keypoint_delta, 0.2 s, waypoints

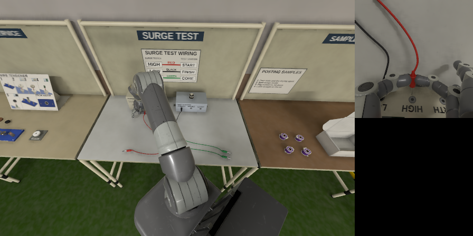R -266 853 767, 0 99 14, -100 0 2, 5, tips 0 -17 157, 30 95 176, 0 11 159, -30 103 173. Base. Head -45 50. Camera 895, 0 77 64, 100 0 0

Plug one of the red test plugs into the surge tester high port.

R500500502494500500505500500t500510495i500501500m500483489r500505497 B500500500 E500500
